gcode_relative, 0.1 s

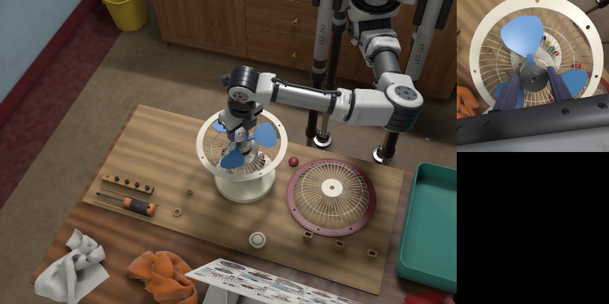R 647 -248 240, -9 -15 -98, -87 49 0, 45. Base. Camera 1351 94 1297, -49 -27 -83, -37 93 -8

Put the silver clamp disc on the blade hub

G91 G1 X-0.4 Y0.4 Z-2.2 A0.0 B0.0 C0.0 S43.4
